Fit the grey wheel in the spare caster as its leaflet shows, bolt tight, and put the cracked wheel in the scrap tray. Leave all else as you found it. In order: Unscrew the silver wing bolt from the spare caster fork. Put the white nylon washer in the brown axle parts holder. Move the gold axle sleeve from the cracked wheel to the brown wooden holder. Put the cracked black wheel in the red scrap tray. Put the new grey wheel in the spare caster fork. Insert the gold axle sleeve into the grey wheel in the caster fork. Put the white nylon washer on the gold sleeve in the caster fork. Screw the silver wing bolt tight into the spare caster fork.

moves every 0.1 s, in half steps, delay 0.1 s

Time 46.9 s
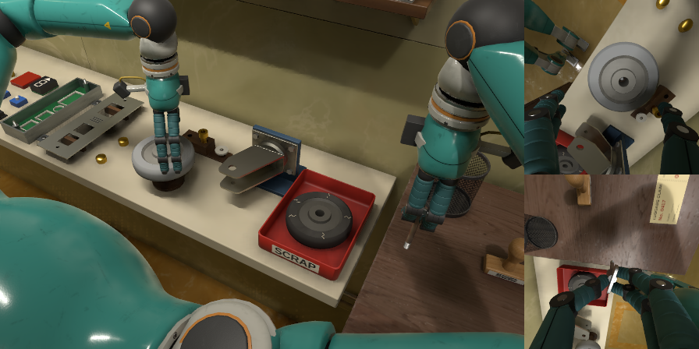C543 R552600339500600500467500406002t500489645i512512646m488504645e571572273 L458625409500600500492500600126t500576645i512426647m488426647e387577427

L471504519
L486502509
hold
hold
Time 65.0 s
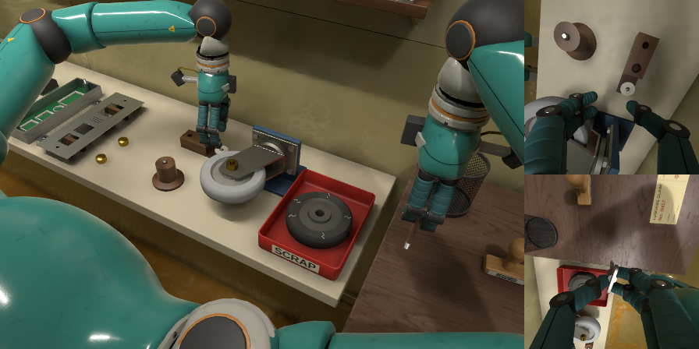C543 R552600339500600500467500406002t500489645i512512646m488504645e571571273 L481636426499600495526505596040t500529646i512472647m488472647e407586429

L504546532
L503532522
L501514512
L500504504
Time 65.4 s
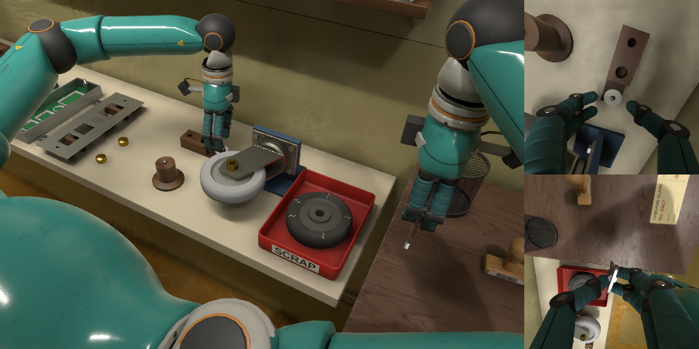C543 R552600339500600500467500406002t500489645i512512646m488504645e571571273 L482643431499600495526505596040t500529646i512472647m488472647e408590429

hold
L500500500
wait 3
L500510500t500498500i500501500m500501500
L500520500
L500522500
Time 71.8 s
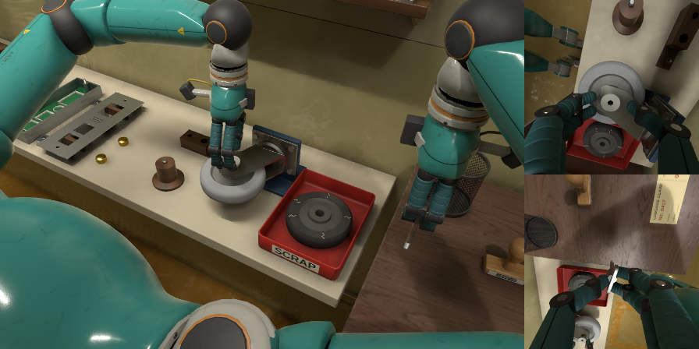C543 R551600340500600500469500405002t500489645i512512646m488504645e571571274 L489621397499600496526504596048t500533645i512468647m488468647e420577424

R448506543500482500500 L450474542
R435508555500476500500 L435478555
R429508558500474500500 L433480559500506498500
R427508560500474500500e492488588 L439482557498516496500i500499500e426496506
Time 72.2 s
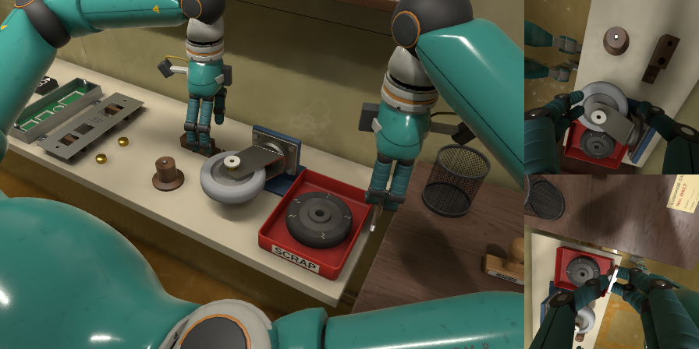C543 R539601351501600500485500401002t500489645i512512646m488504645e572570290 L477616408500600496528504596078t500548645i512453647m488453647e406576427

R427508560500474500500e486488587 L447484553498524494500
R427508558500474500500e479490589 L451486554499530490500
R429508558500474502500e476494587 L453488556499534490500
R429508560500474500500e469494589 L453486556499536490500
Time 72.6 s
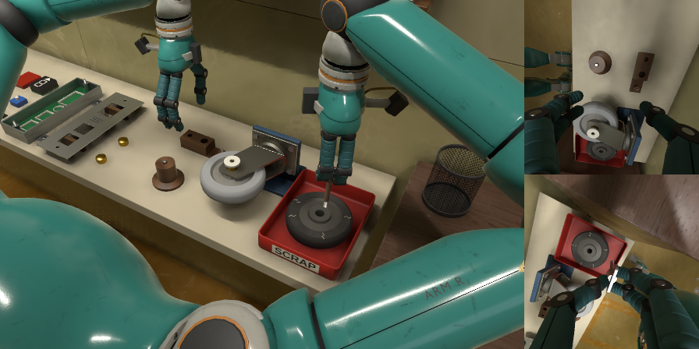C543 R523603364500600499504499400002t500489645i512512646m488503645e568567309 L466613420505600494548503588079t500549645i512452647m488452647e392577427

R429508560500474500500e466496584 L455486554499534490500
R427508558502474500500e460498582 L457490552498532492500
R427508558502474500500e454500580 L466492540500526494500
R429508558500474500500e450500576 L477494527500518494500
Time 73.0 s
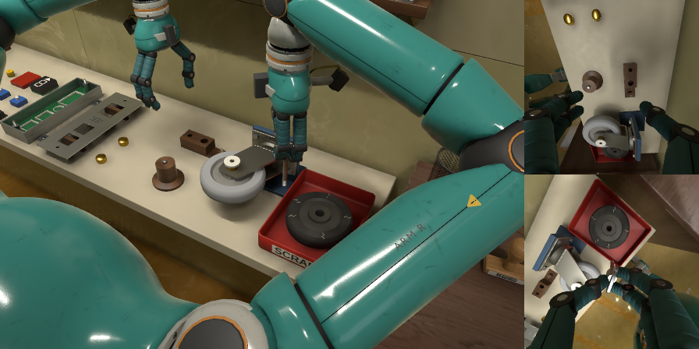C543 R508605377501600500524500403002t500489645i512512646m488503645e560567328 L457610430509599491567501574079t500549645i512452647m488452647e382579427

R429508558500474500500e444498571 L489496511
R431508559502474500500e443502567 L498498504
R441508549502478500500e449502553
R452506540500484502500
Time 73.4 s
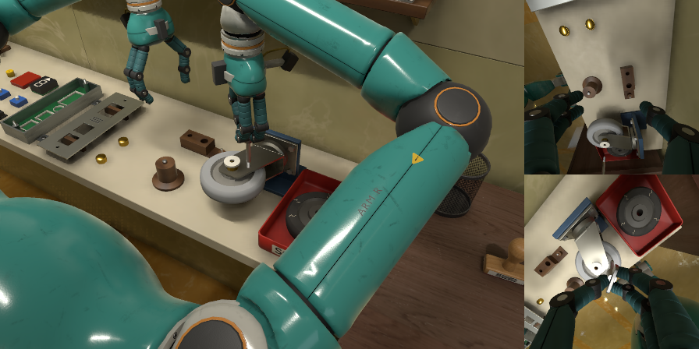C543 R494607389501600499541499409002t500489645i512512646m488503645e548567342 L456610432510599490570500572079t500549645i512452647m488452647e381579426

R467504526502488502500
R481502515502492500500
R492500508
R498500502
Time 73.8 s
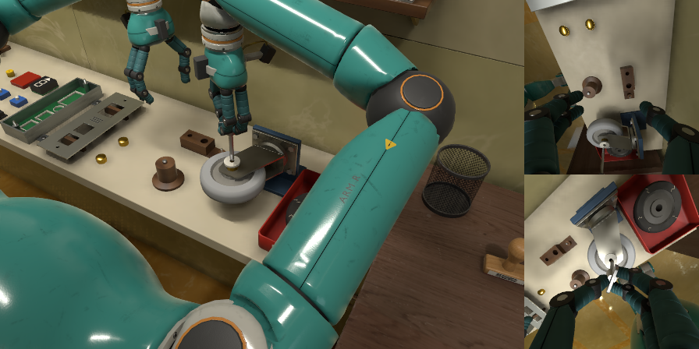C543 R489607394500600500547500412002t500489645i512512646m488503645e543567347 L456610432510599491569500572079t500549645i512452647m488452647e381579426

hold
hold
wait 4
R500502502
R500506502
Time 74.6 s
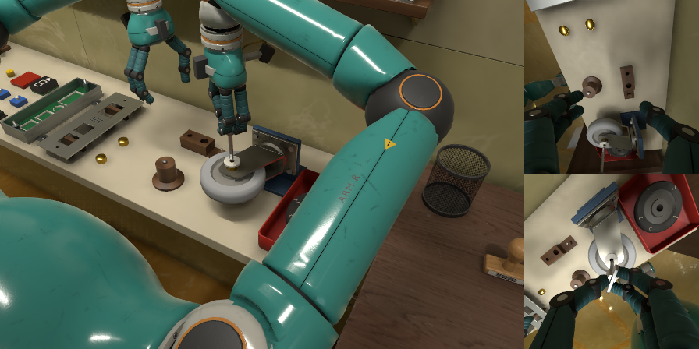C543 R489607394500600500547500412002t500489645i512512646m488503645e543567347 L456610432510599491569500572079t500549645i512452647m488452647e381579426

R500510502
R500510500
R500510500
R500510500
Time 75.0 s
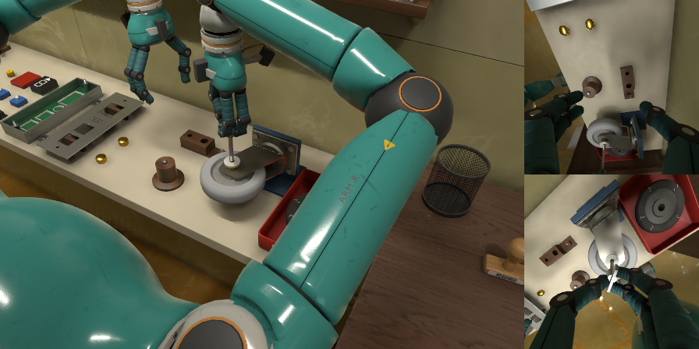C543 R489609394500600500547500412002t500489645i512512646m488503645e544569347 L456610432510599491569500572079t500549645i512452647m488452647e381579426

R500512500
R500512500
R500510500
R500510500
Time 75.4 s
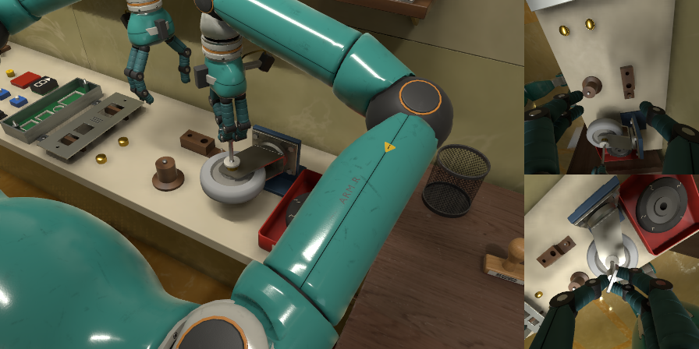C543 R489612394500600500547500412002t500489645i512512646m488503645e544570347 L456610432510599491569500572079t500549645i512452647m488452647e381579426

R500512500
R502510500
hold
hold
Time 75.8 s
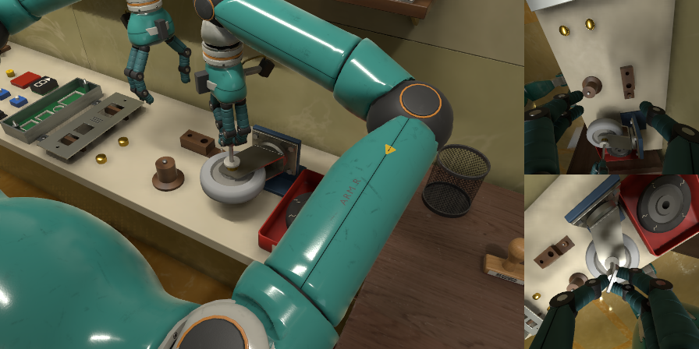C543 R489614394500600500547500412002t500489645i512512646m488503645e545571347 L456610432510599491569500572079t500549645i512452647m488452647e381579426

hold
R500518500
R500536500e506512500
R502538500
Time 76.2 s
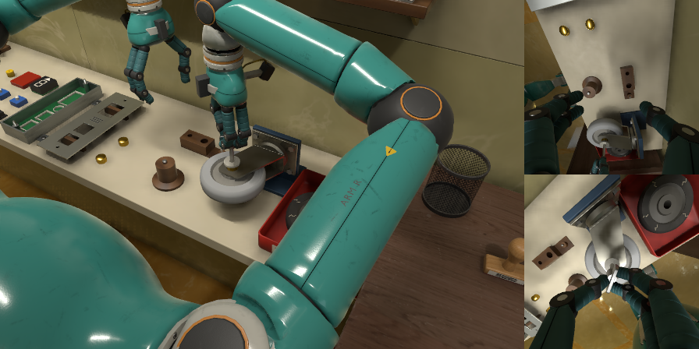C543 R489618394500600500547500412002t500489645i512512646m488503645e545573347 L456610432510599491569500572079t500549645i512452647m488452647e381579426

R502530500
R500522500
R500514500500508500500
R502508500500544500500
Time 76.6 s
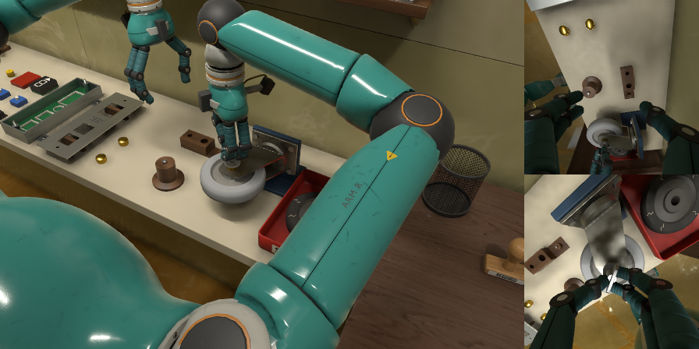C543 R489623394500600500545500411002t500489645i512512646m488503645e546575347 L456610432510599491569500572079t500549645i512452647m488452647e381579426

R504504502500586502500e502490494
R506502502500606502500
R506502500498610500500e498478492
R508502498498612500500
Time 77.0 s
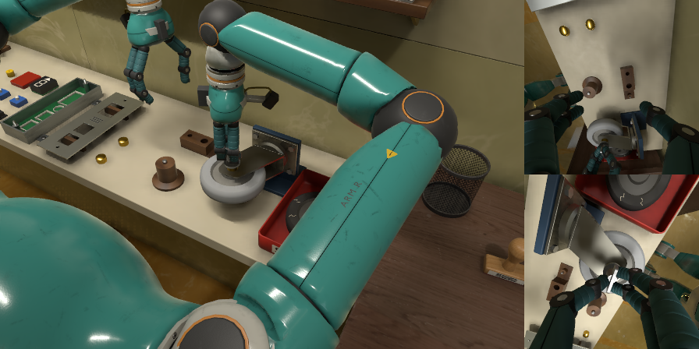C543 R489623394500600500477500403002t500489645i512512646m488503645e546572346 L456610432510599491569500572079t500549645i512452647m488452647e381579427

R508502496498612500500 L500500500
R508502494498612500500e501480490
R506502494498612500500e499472488
R504502492498610500500
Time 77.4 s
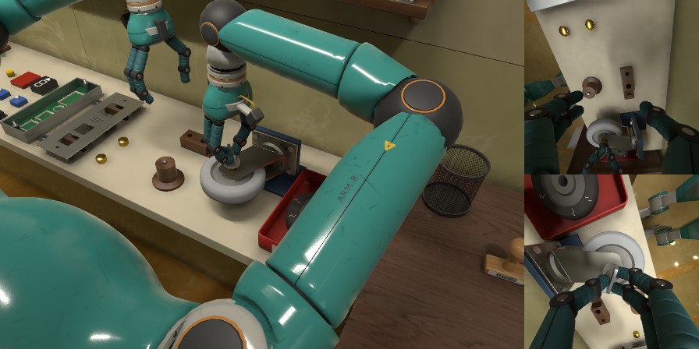C543 R490623395500600501413500451002t500489645i512512646m488503645e546567345 L456610432510599490569500572079t500549645i512452647m488452647e381579427

R505502490498610502500t500512495i500491497m500492496
R503502488498610502500t500504499i500497499m500497499e499480490
R501502488498604500500t500499500i500501500m500501500e495474490
R499502490498566500500t500498500i500502500m500502500
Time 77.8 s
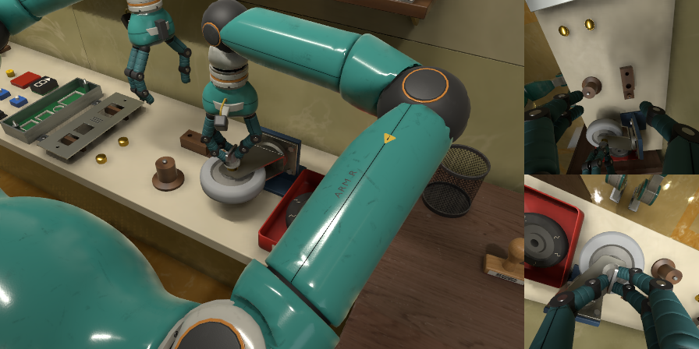C543 R490623394500600501404500527005t500488645i512513646m488506646e545563343 L456610432510599490569500572079t500549645i512452647m488452647e381579427

R498502492498526502500t500497499i500503499m500502499
Rt500497499i500504500m500502499
Rt500487500i500512501m500517500
Rt500489501i500510501m500521500
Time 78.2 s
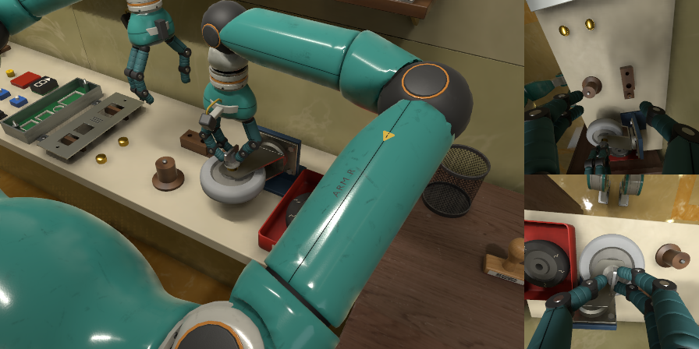C543 R490623393500600500407500538015t500482645i512518646m488511646e545563342 L456610432510599491569500572079t500549645i512452647m488452647e381579426

Rm500522500
Rt500497500m500508500
R500498500m500500501
R498488502m500496501
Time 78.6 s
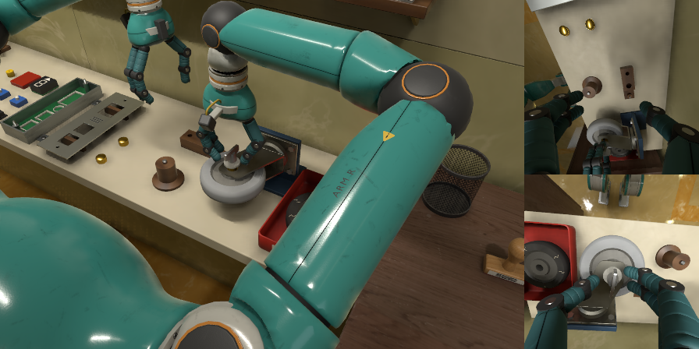C543 R490623393500600500407500538036t500474645i512525647m488528646e545562342 L456610432510599491569500572079t500549645i512452647m488452647e381579426

R494480500
R481486489m500498500
R465496480
R457500488
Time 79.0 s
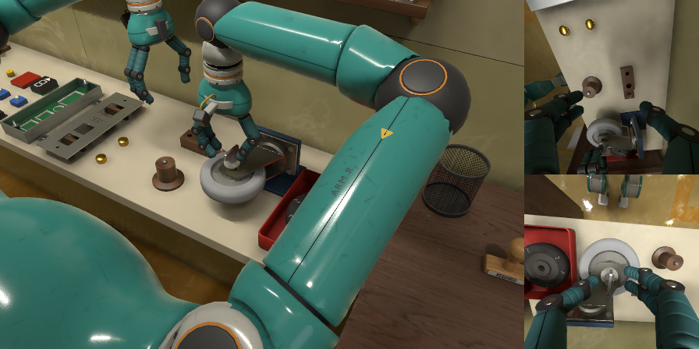C543 R486621391500600500407500538035t500474645i512525647m488526647e543561343 L456610432510599491569500572079t500549645i512452647m488452647e381579426

R458500502
R465500518
R474500531e467498522
R490500540t500503500
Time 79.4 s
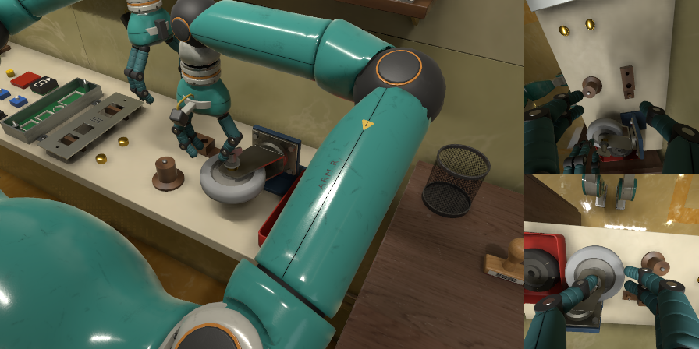C543 R479621394500600500407500538037t500471646i512525647m488525647e537560348 L456610432510599491569500572079t500549645i512452647m488452647e381579426

R508500540
R526502531t500503500
R537502520
R542502500
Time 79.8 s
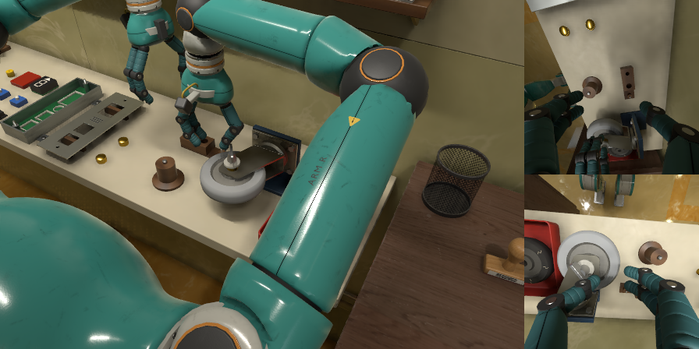C543 R483621401499600500407500538032t500477645i512525647m488525647e537562349 L456610432510599491569500572079t500549645i512452647m488452647e381579426

R539502484t500498500
R528502469t500496500
R514502461e523488475
R494502458t500494501
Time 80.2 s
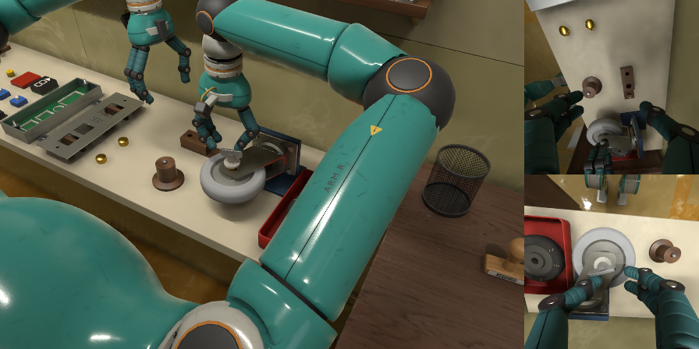C543 R489621396500600500407500538032t500476645i512525647m488525647e543562344 L456610432510599491569500572079t500549645i512452647m488452647e381579426

R476500463
R463500478t500497501
R458500496
R461500514t500502500
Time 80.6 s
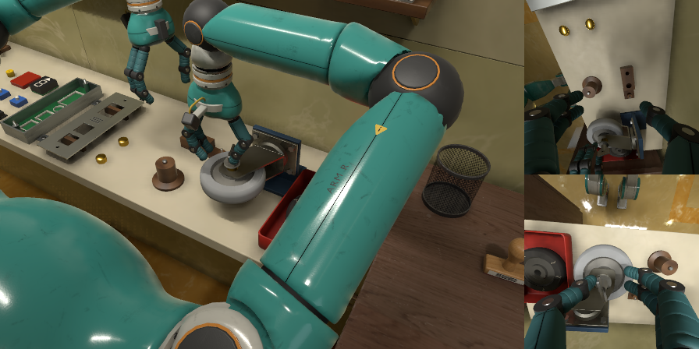C543 R482621391500600500407500538039t500469646i512525647m488525647e541560345 L456610432510599491569500572079t500549645i512452647m488452647e381579426

R471500529
R488500537t500505499
R504500540t500506499
R522500535
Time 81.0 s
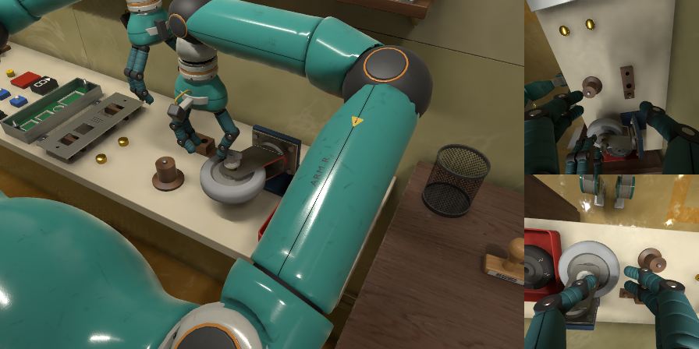C543 R479621398500600500407500538036t500472646i512525647m488525647e536562349 L456610432510599491569500572079t500549645i512452647m488452647e381579426

R535502524t500504499e510502495
R542502506
R541500488t500499500
R531502472t500496501
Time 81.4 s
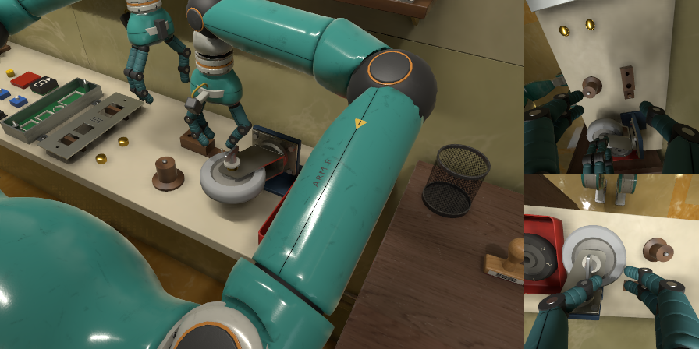C543 R486621400499600500407499538029t500479644i512525647m488525647e540562347 L456610432510599491569500572079t500549645i512452647m488452647e381579426

R518502461t500494501
R498502458t500493502
R480502461t500494502
R465500474t500496501
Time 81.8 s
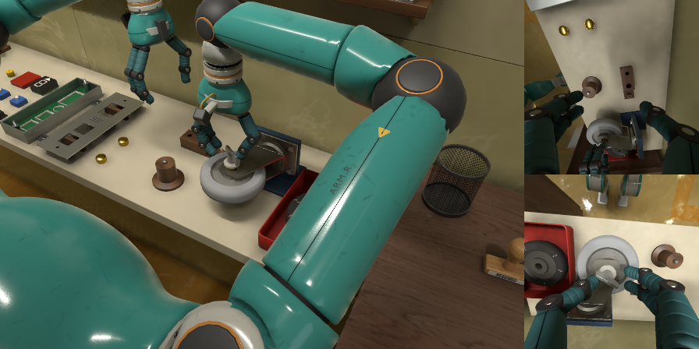C543 R487621392500600500407500538036t500472646i512525647m488525647e544561343 L456610432510599491569500572079t500549645i512452647m488452647e381579426

R458500492t500499500e475488513
R461500510
R469500524t500503499
R484502535t500505499
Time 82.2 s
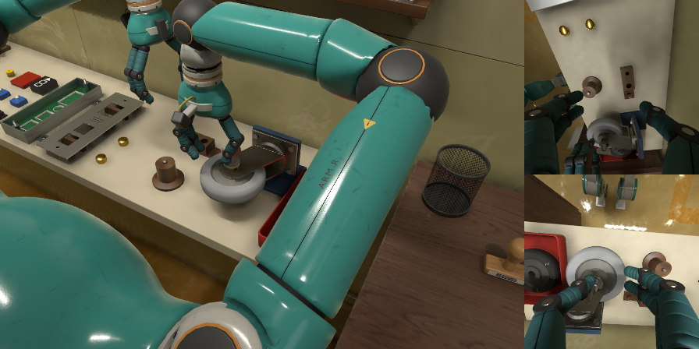C543 R479621393500600500407500538040t500469646i512525647m488525647e538560347 L456610432510599491569500572079t500549645i512452647m488452647e381579426

R500500542t500506499
R520500537t500506499
R533502526t500504499
R542502508t500502500
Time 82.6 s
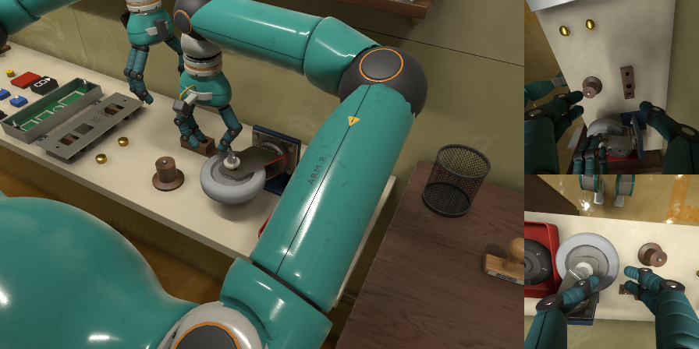C543 R482621400499600500407500538032t500476645i512525647m488525647e536563349 L456610432510599491569500572079t500549645i512452647m488452647e381579426

R542502492
R533502476t500497501e529494475
R522502463t500494502
R502502458t500493502
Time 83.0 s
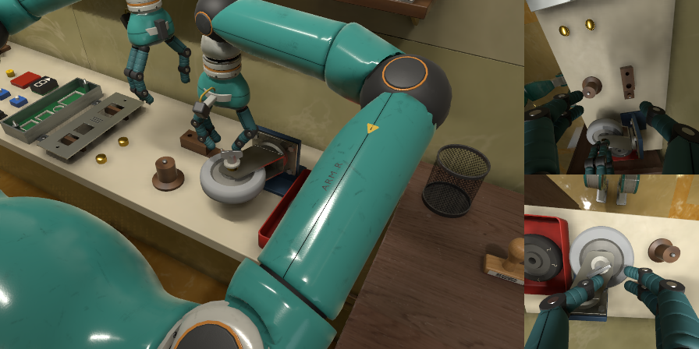C543 R488622397500600500407500538030t500479645i512525647m488525647e542562344 L456610432510599491569500572079t500549645i512452647m488452647e381579426

R484502459t500493501
R467500470
R459500486t500498500
R460500506
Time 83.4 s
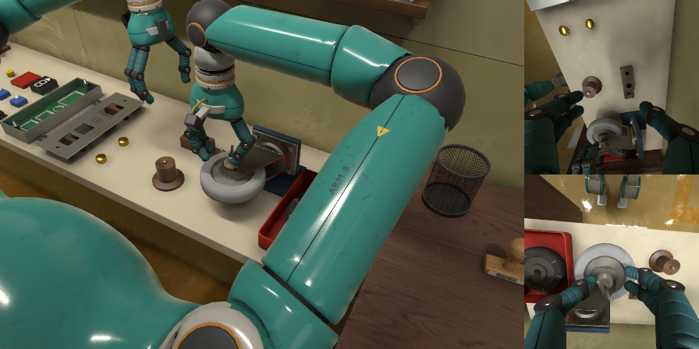C543 R483622391500600500407500538039t500470646i512525647m488525647e542561344 L456610432510599491569500572079t500549645i512452647m488452647e381579426

R467500524t500502500
R482500535t500504499e469498520
R498500540t500505499
R516500535t500506499
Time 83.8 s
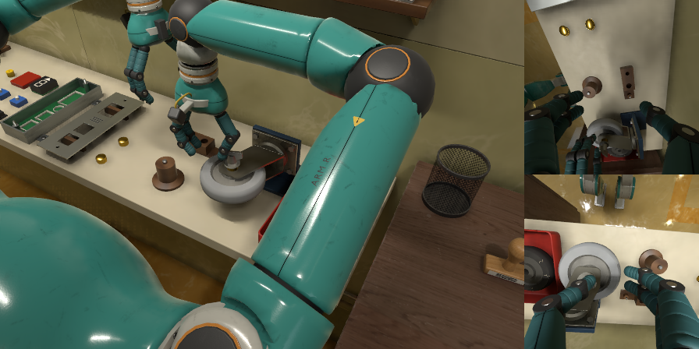C543 R479622397500600500407500538038t500471646i512525647m488525647e536561349 L456610432510599491569500572079t500549645i512452647m488452647e381579426

R531502526t500505499
R531502514
R526500501
R518488495
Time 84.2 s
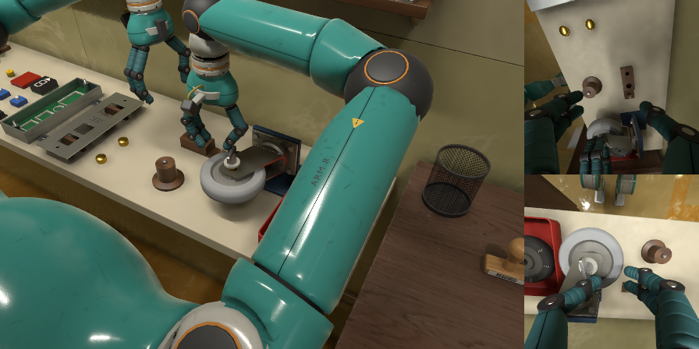C543 R484622400499600500407500538030t500478644i512525647m488525647e538562348 L456610432510599491569500572079t500549645i512452647m488452647e381579426

R512476491t500496501
R515476481
R521482471t500496502
R521490473t500498501
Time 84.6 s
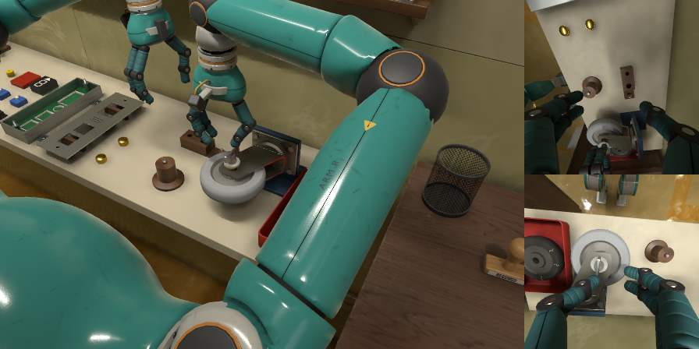C543 R487617396500600500407500538034t500474645i512525647m488525647e541560345 L456610432510599491569500572079t500549645i512452647m488452647e381579426

R517494479500506500500t500499500
R511498487498540500500e505482484
R502498496498572500500
R500498500500556500500
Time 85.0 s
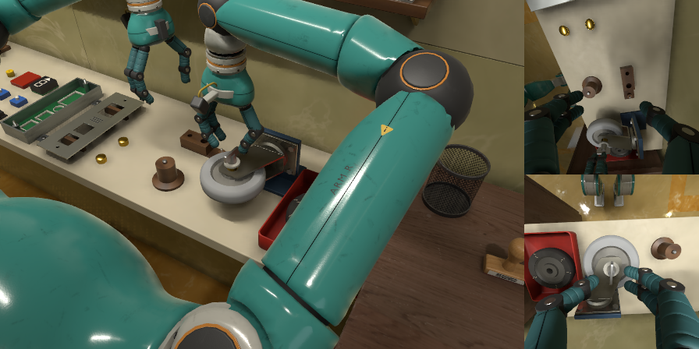C543 R490616393500600500421500562035t500473645i512525647m488525647e543557341 L456610432510599491569500572079t500549645i512452647m488452647e381579426

hold
hold
R500500500500500500500
hold
hold
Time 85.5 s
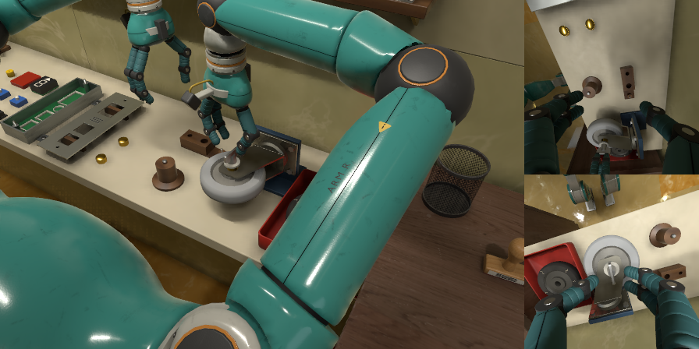C543 R490616393500600500427500569035t500473645i512525647m488525647e543557341 L456610432510599491569500572079t500549645i512452647m488452647e381579426

R500508500500488500500t500508500i500491500m500491500
R500518500500476500500t500503499i500497499m500497499
R500522500500478500500t500513496i500489497m500490497
R500518500500484500500t500505500i500494500m500495500
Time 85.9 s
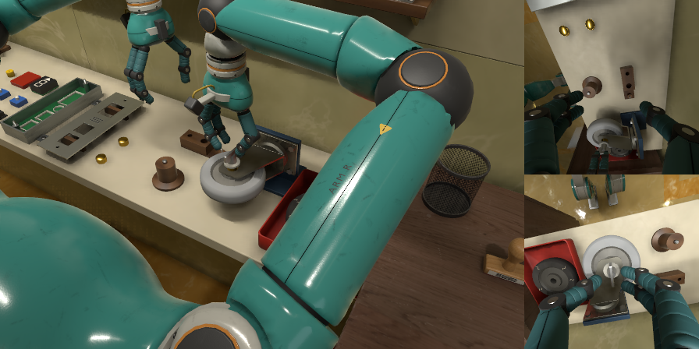C543 R490619393500600500420500560023t500479644i512520646m488520646e544559342 L456610432510599491569500572079t500549645i512452647m488452647e381579426

R500516500t500502501i500497501m500497501
R500516500t500500502i500498501m500498501
R500510500t500503501i500496500m500496500
Ri500495500m500495500
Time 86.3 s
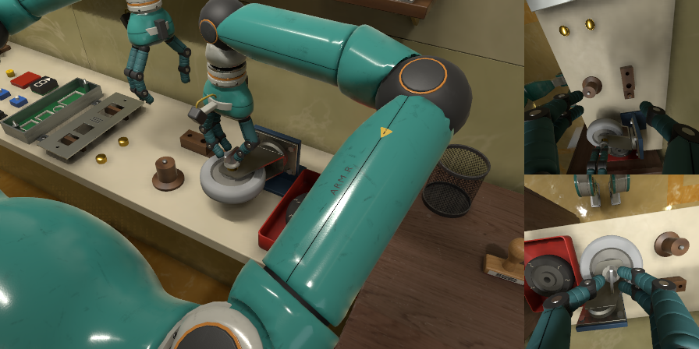C543 R490622393500600500418500557015t500483645i512515646m488515646e544561342 L456610432510599491569500572079t500549645i512452647m488452647e381579426

Rt500505500i500495500m500496500
Rt500505500i500495500m500496500
Rt500505500i500495500m500495500
Rt500499500i500495500
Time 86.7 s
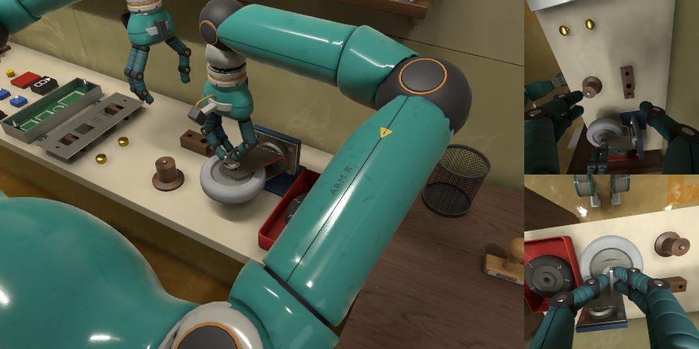C543 R490622393500600500418500557005t500488646i512510647m488510646e544561342 L456610432510599491569500572079t500549645i512452647m488452647e381579426

R500500500500508500500t500499500i500500499m500495500
R500502500500546500500t500508497i500494498m500496498e494486496
R500502500500584500500t500521491i500487494m500488494
R500500500500600502500t500530483i500479489m500479488e490476492
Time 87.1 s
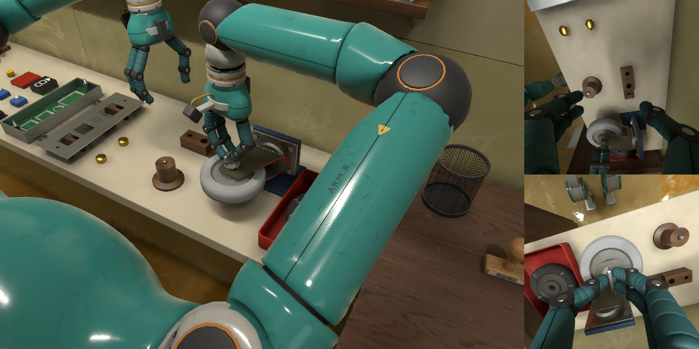C543 R489622393500600500440500580001t500490645i512506646m488510647e543558342 L456610432510599491569500572079t500549645i512452647m488452647e381579426

R502500502500602502500t500529482i500479488m500475486
R502502502500602502500i500478487m500473485e488476491
R502500500500604500500t500526484
R502500500500602500500
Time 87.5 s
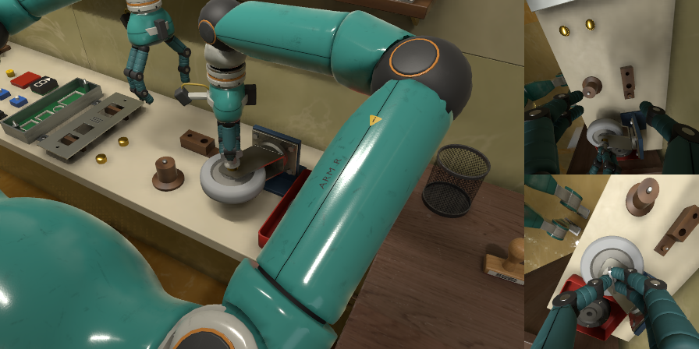C543 R489622393500600500511500599000t500493644i512506646m488510647e541553340 L456610432510599491569500572079t500549645i512452647m488452647e381579426

R502500500498602502500
R502500498498602502500e496492496
R502500498500604500500
R502500496500604500500e502498498
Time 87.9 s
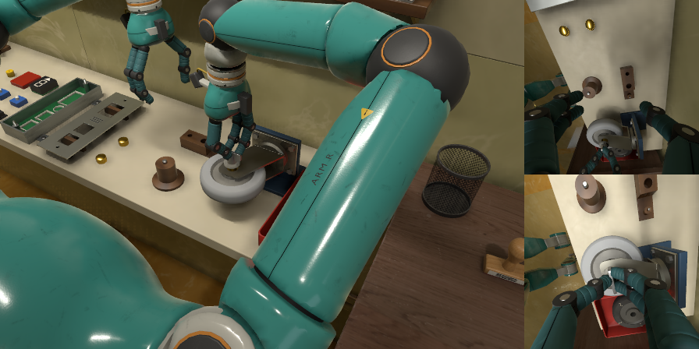C543 R489622394500600500577500564000t500492644i512506646m488510647e539551339 L456610432510599491569500572079t500549645i512452647m488452647e381579427

R502500496498602500500
R502500494498604502500e504504500
R500500494500604500500
R500500494500604500500i500480489m500471484
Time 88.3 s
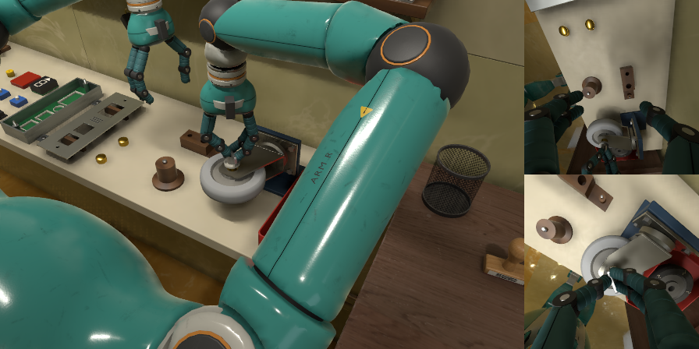C543 R490622394500600500600500494000t500492644i512504645m488512647e539551339 L456610432510599490569500572079t500549645i512452647m488452647e381579426

R498500494498594502500
R498500494498558502500i500483490m500469483
R500500498500476498500m500471485
hold
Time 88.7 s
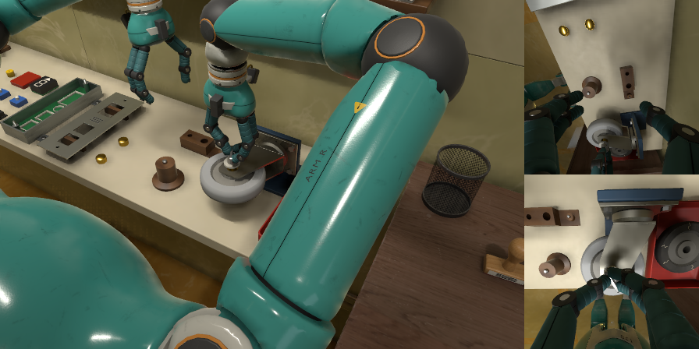C543 R490622394501600500593499464000t500492645i512503645m488512647e538549339 L456610432510599491569500572079t500549645i512452647m488452647e381579426

Rm500470483
hold
hold
R498500498500492502500t500517491i500489494m500482491
R500500498500484502500t500503499i500498499m500497499
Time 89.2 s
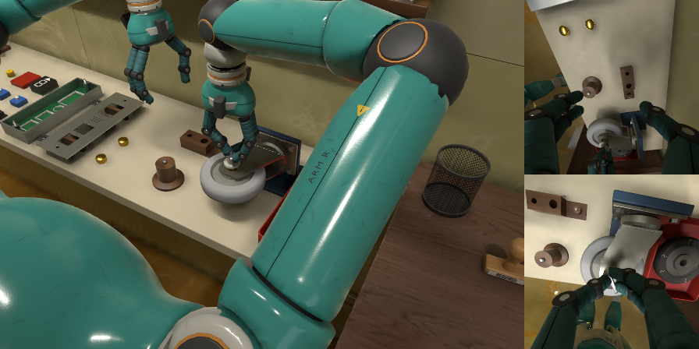C543 R490622394501600501596499471000t500492645i512504645m488511647e539550339 L456610432510599491569500572079t500549645i512452647m488452647e381579426

R500498498500482502500t500499500i500501500m500501500e502500498
R500494498500482500500
R498478498500482500500t500499500i500501500m500502500
R500462496500482500500t500498500i500501500m500503500
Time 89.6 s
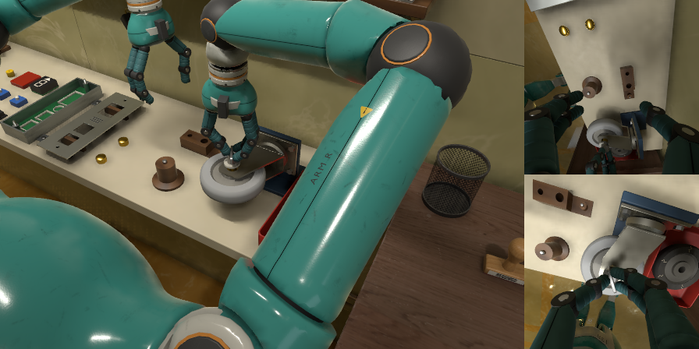C543 R490621394500600500599500484003t500489645i512507646m488512647e539550338 L456610432510599491569500572079t500549645i512452647m488452647e381579426

R505454490500480500500t500490500i500512500m500510500
R509454478500476500500t500481500i500521501m500517500e517498483
R518456463500472500500t500475500i500526501m500523500e531506476
R525460451498468500500t500473500i500529500m500526499e544514470
